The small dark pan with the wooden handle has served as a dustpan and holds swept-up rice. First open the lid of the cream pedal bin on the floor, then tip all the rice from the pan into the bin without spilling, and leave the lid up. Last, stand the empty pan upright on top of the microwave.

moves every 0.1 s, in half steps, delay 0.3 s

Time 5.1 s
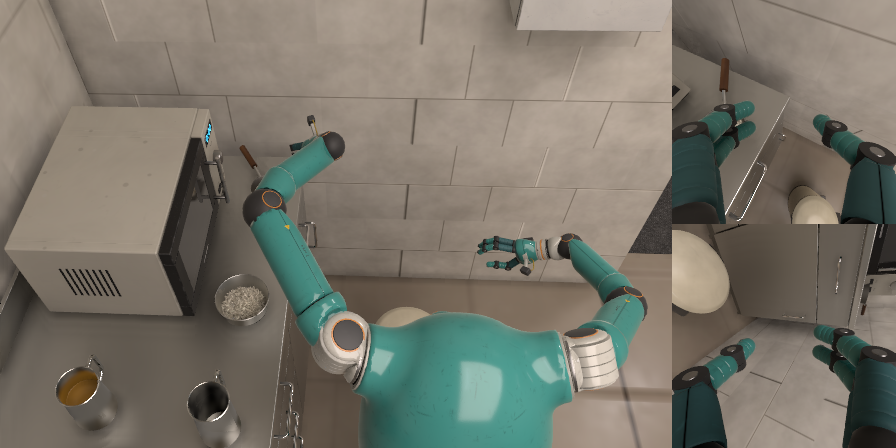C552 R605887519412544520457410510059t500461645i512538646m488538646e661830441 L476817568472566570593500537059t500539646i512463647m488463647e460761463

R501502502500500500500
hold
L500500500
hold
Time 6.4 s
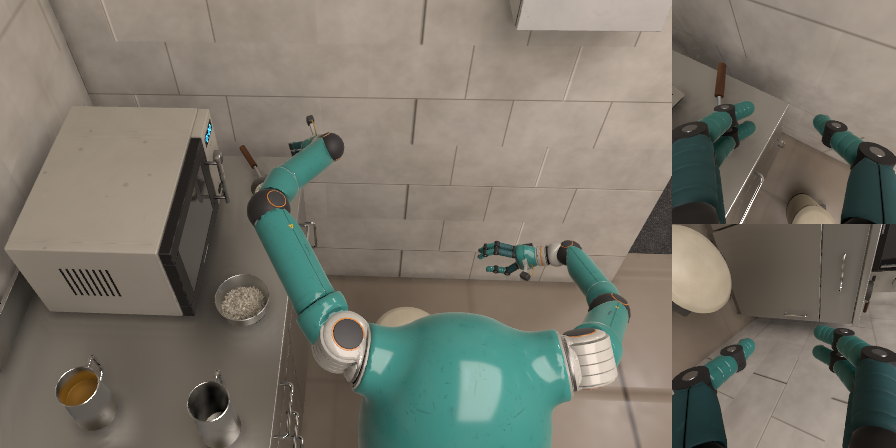C552 R606894520412543520459410510059t500461645i512538646m488538646e658838440 L475819571472564571593500537059t500539646i512463647m488463647e459764464

R500524500e514540496 Le487516502
R500528500499500502500e514544496 Le487520502
R500528500e512546495 Le487520502
R500532500e512548495 Le489526503
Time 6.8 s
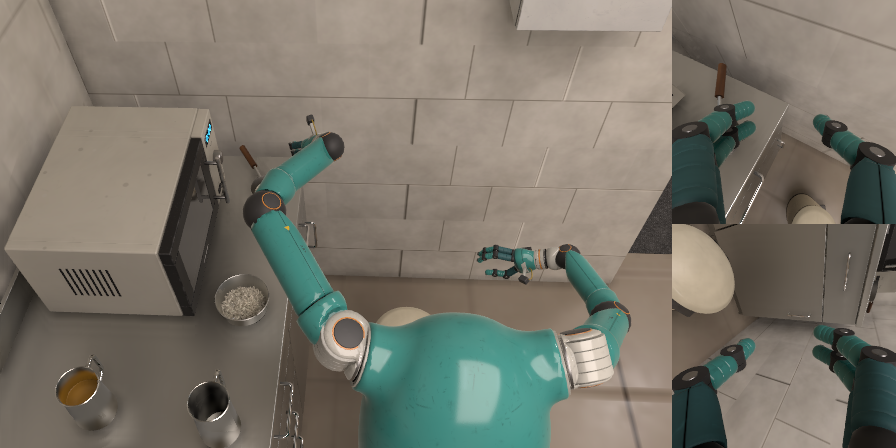C552 R606898520412543520458410510059t500461645i512538646m488538646e660843439 L476818571472564571593500537059t500539646i512463647m488463647e457766465

R501532502e512548495 Le489526501
R499532502e510550495 Le491530502
R499534502e508552494 Le493532502
R500536500e506554495 Le493532502
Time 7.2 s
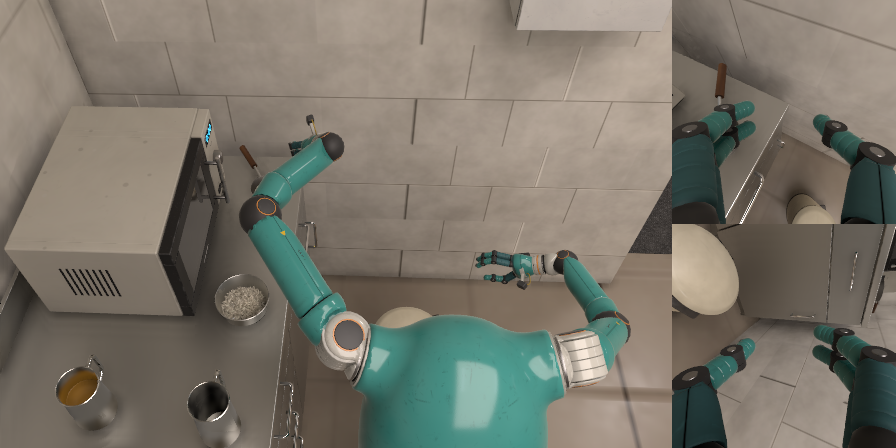C552 R606906520412542520459409511059t500461645i512538646m488538646e663856438 L476818571472564571593500537059t500539646i512463647m488463647e454773466

R500540500e504554495 Le495534503
R501540502e503552497 Le498532501
R499540502e503552497 Le499534502
R500542500e501554496 Le499534504
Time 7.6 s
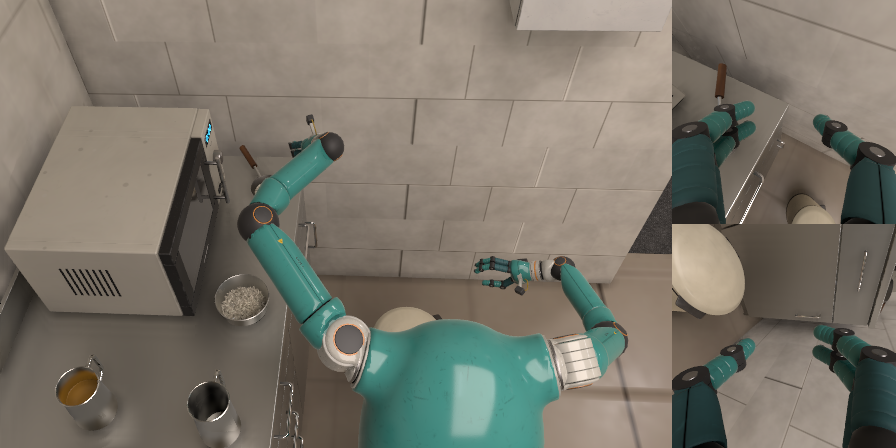C552 R606914520412542520459409511059t500461645i512538646m488538646e665867437 L476818571472564571593500537059t500539646i512463647m488463647e452780466

R500542500e499552498 Le501534502
R499544502e497552497 Le501532502
R499546502e496552499 Le503532503
R499546502e497552497 Le503532505
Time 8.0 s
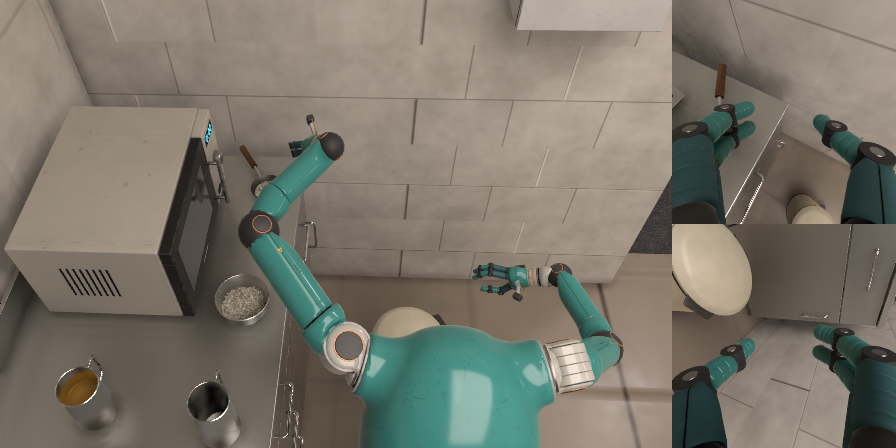C552 R606922520412542520459409511059t500461645i512538646m488538646e665876437 L476818571472564571593500537059t500539646i512463647m488463647e452785466

R500546500e497552497 L500502500e503534505
R500544500e497550497 Le505532506
R500546500501500498500e497550497 Le505530506
R500546500e497550497 Le507530506
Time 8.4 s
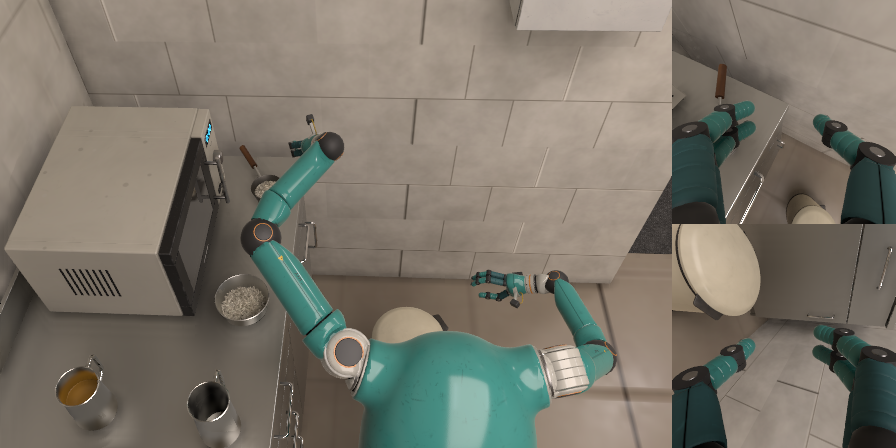C552 R606933520412542520459409511059t500461645i512538646m488538646e664890436 L476818571472564571593500537059t500539646i512463647m488463647e453794467

R500546500e496548499 Le507530506
R499540502e498546499 Le507528506
R499540502e499548498 Le508530507
R500542500e501550498 Le508532509
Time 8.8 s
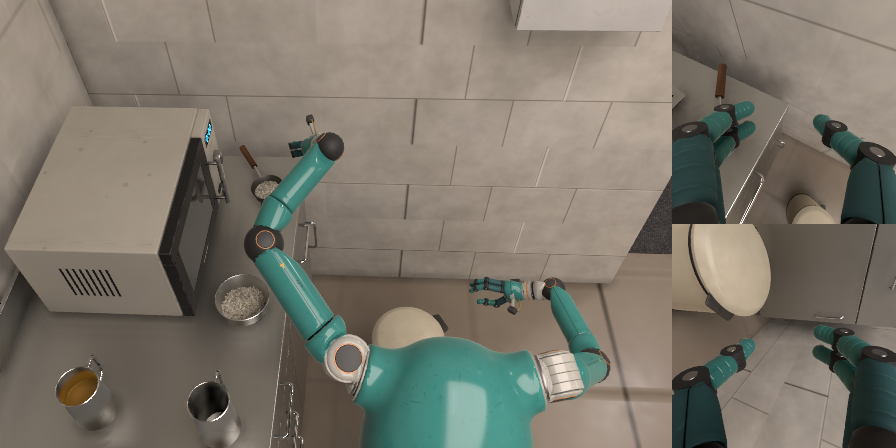C552 R606942520412543520458410510059t500461645i512538646m488538646e663901436 L475818571472564571593500537059t500539646i512463647m488463647e454801468

R500542500e501550496 Le508532509
R500542500e501550496 Le510530509
R500540500e501550496 Le510530509
R500538500e503548497 Le512530510
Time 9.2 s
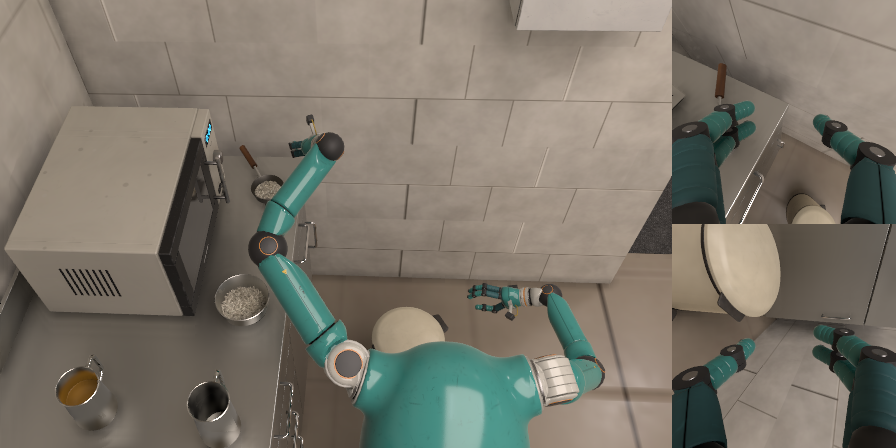C552 R606951520412543520458410510059t500461645i512538646m488538646e663911436 L476818571472564571593500537059t500539646i512463647m488463647e456807470

R500536500e505548497 Le512530510
R500532500e503544497 Le512528510
R500530500e501540498 L500502500e510524509
R500528500502500501500e499536498 Le510520507
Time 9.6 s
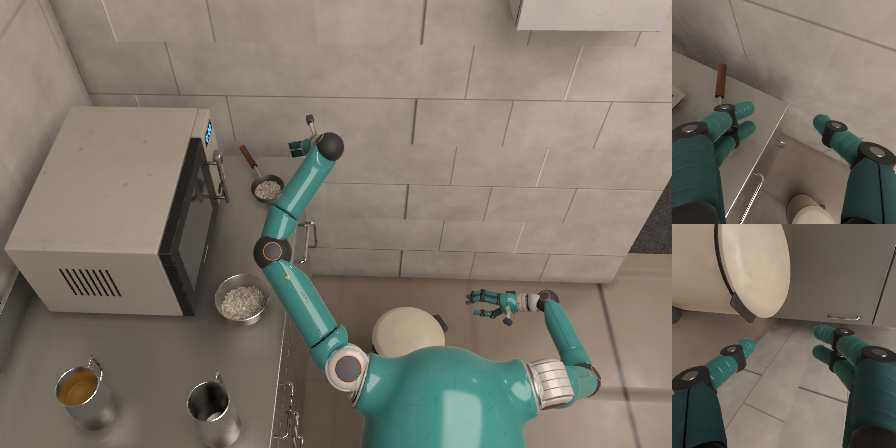C552 R606959520412543520458410510059t500461645i512538646m488538646e663919435 L475818571472564571593500537059t500539646i512463647m488463647e457812471

R500528500e499534498 Le510520507
R500526500e498532499 Le510518507
R499522502e498528499 Le508516507
R500518500e498524499 Le508514507
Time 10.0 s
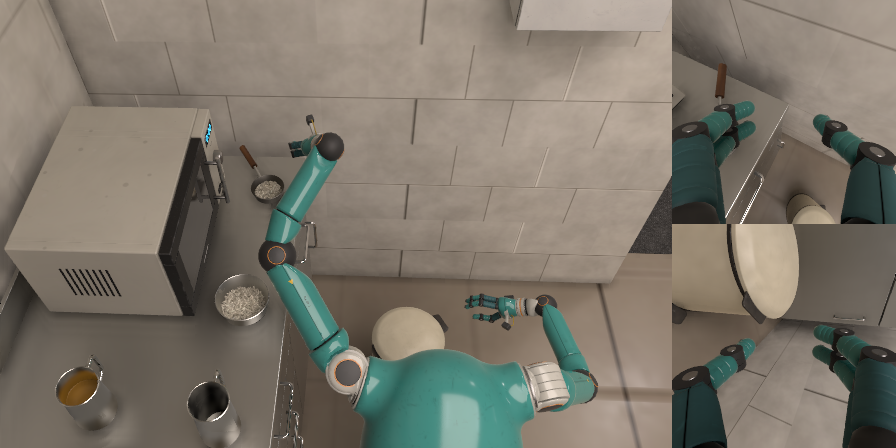C552 R606966520412543521459410510059t500461645i512538646m488538646e664930435 L475818571472564571593500537059t500539646i512463647m488463647e460819473

R500516500e500520500 L499502502e507512504
R500514500e498518499 Le505510504
R500510500e498516499 L500504500
R500506500e496512499
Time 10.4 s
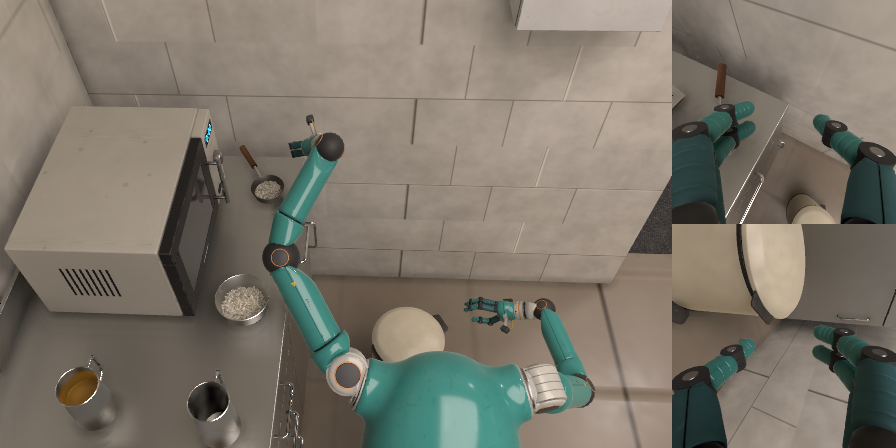C552 R606970520412542521459409510059t500461645i512538646m488538646e664935435 L475818571472564571593500537059t500539646i512463647m488463647e462822475

R500504500e496508499
hold
hold
hold
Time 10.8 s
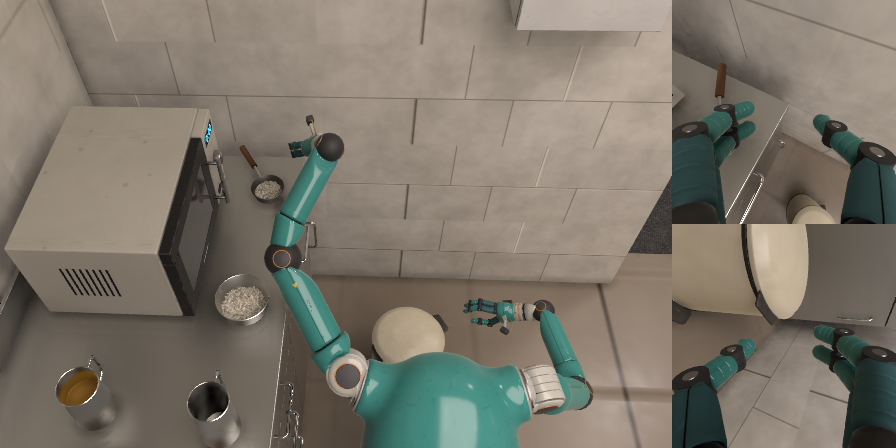C552 R606972521412542521459409510059t500461645i512538646m488538646e663938435 L475819571472564571593500537059t500539646i512463647m488463647e462823475

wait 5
R500504500
R498508501499498502500
R496514501501498502500
R495518503501498504500
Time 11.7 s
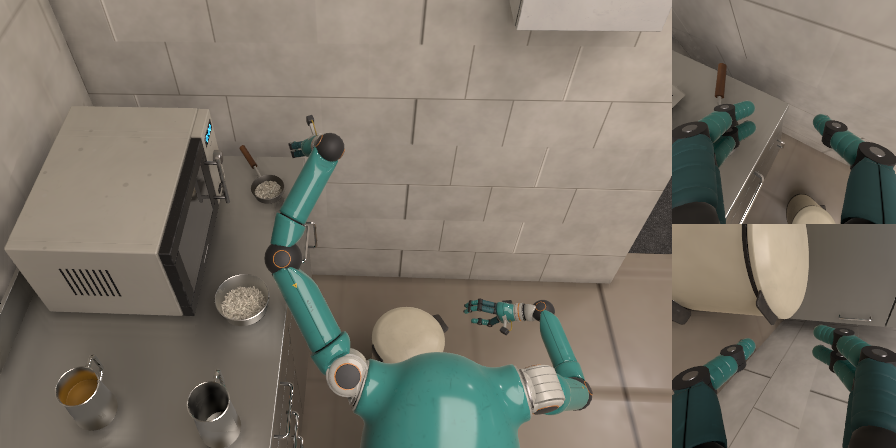C552 R606973520412542521459409510059t500461645i512538646m488538646e663938435 L475819571472564571593500537059t500539646i512463647m488463647e462823475

R493524504501496504500
R488528505502494507500
R482534505502494509500
R477536508502494509500
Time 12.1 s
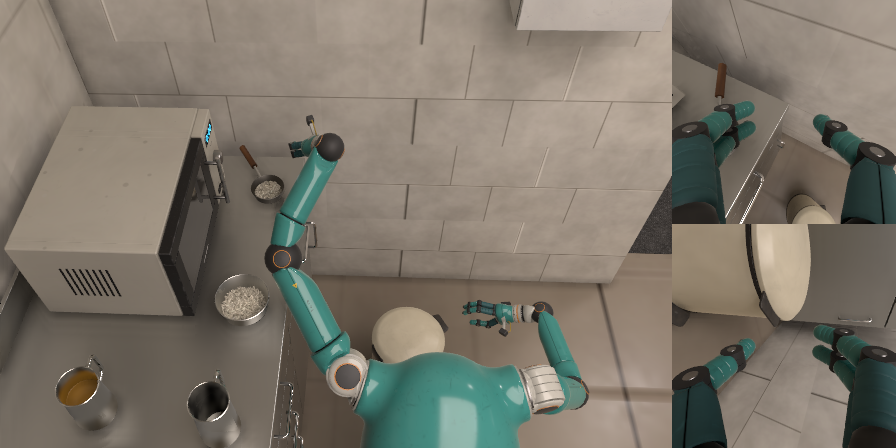C552 R605975521410540519461408509059t500461645i512538646m488538646e661939436 L475819571472564571593500537059t500539646i512463647m488463647e462823475

R473532507502492509500
R471528506502492509500
R467522507502492509500
R465518506500492508500
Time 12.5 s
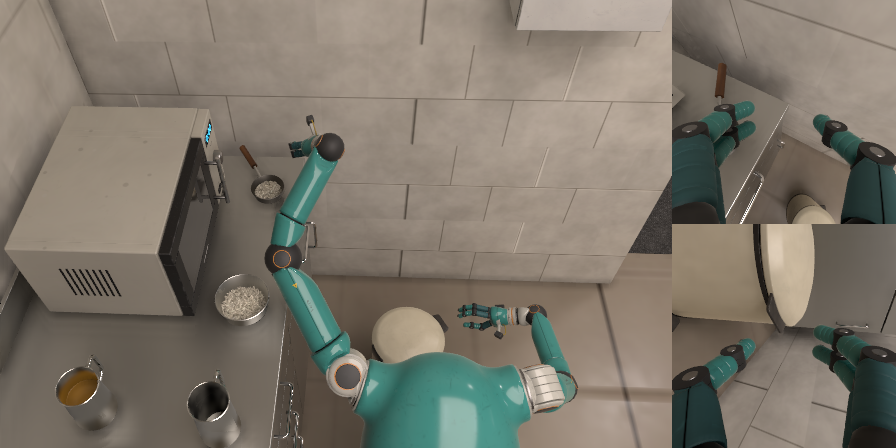C552 R600983522407533514467406505059t500461645i512538646m488538646e653941443 L475819571472564571593500537059t500539646i512463647m488463647e462823475

R463512506500494506500
R463506504501496504500
R463502504501498502500
R465500504
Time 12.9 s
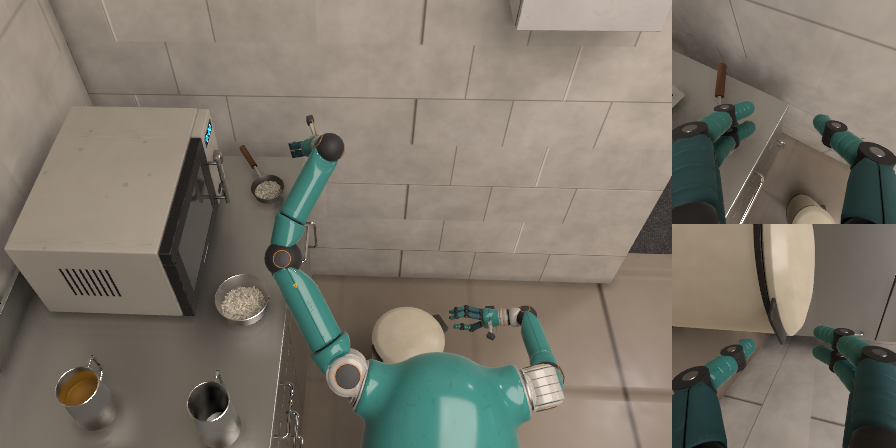C552 R592987523404527509473404503059t500461645i512538646m488538646e646941450 L475819571472564571593500537059t500539646i512463647m488463647e462823475

R470500504
R476500503
R482500503
R487500500
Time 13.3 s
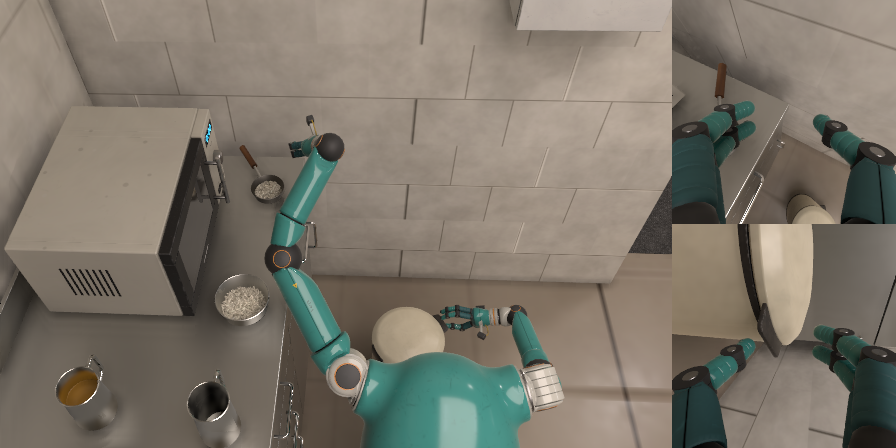C552 R585987524404526509475403502059t500461645i512538646m488538646e642942451 L475819571472564571593500537059t500539646i512463647m488463647e462823475

hold
hold
hold
R502498501498500506500
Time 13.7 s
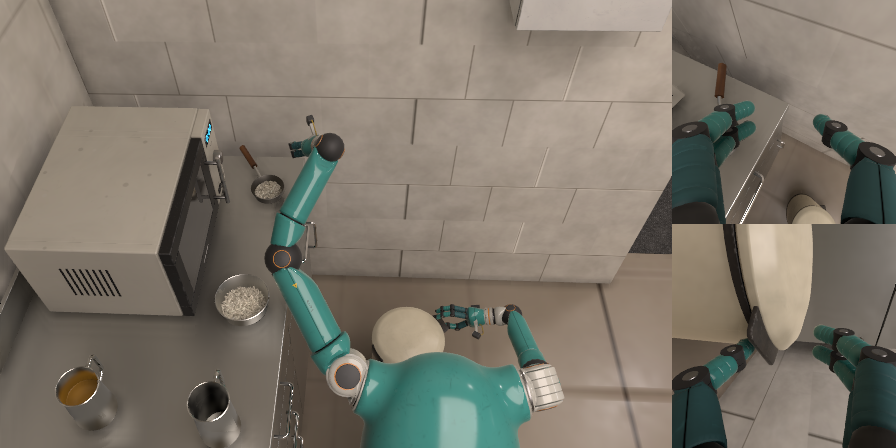C552 R582987524404526509474403502059t500461645i512538646m488538646e640942451 L475819571472564571593500537059t500539646i512463647m488463647e462823475

R504496501497500510500
R502492501499500504500
R498486499502500494500
R498478499503498490500
R496474499505498491500
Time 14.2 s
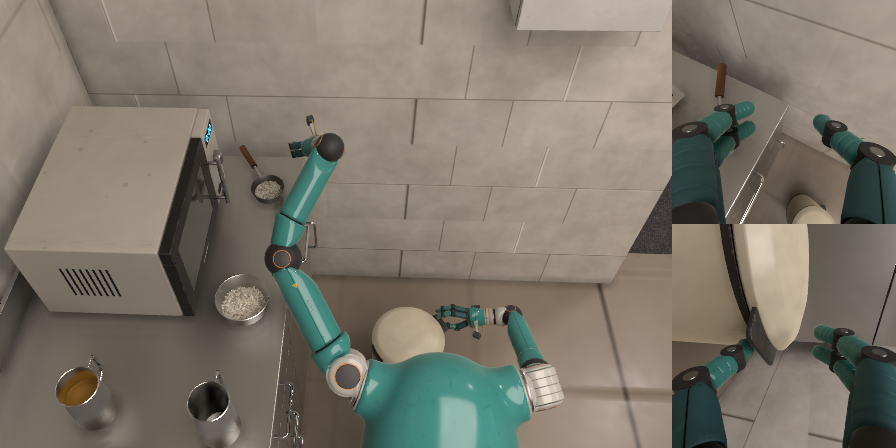C552 R583986524403522508478402503059t500461645i512538646m488538646e640942452 L475819571472564571593500537059t500539646i512463647m488463647e462823475

R497466497507498492500
R495462494509498490500
R493458496509496490500t500502500e529494488
R491456495510496488500
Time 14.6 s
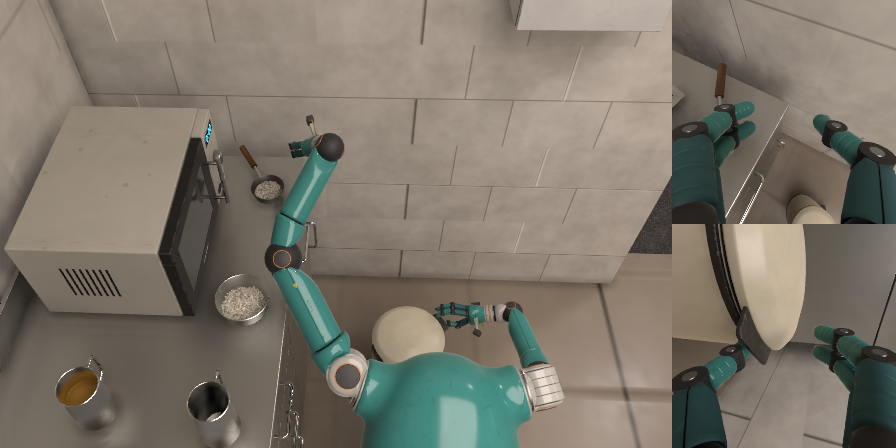C552 R582982524404528508472404500061t500460645i512538646m488538646e644942448 L475819571472564571593500537059t500539646i512463647m488463647e462823475

R488452492510496488500
R488450492510496488500
R486454490507496490500t500503500
R484456489508496488500
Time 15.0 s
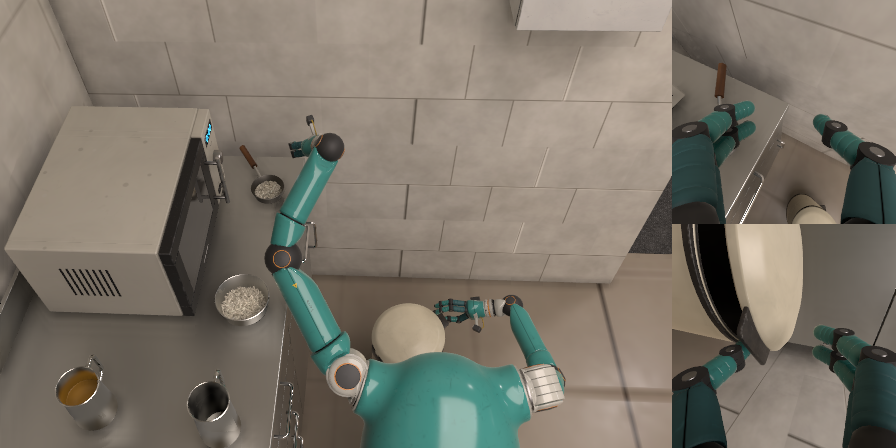C552 R580973523407536508464407493060t500460645i512538646m488538646e650941445 L475819571472564571593500537059t500539646i512463647m488463647e462823475

R484456489508494488500
R482454490510494488500
R481454488508494488500
R479454487508496488500
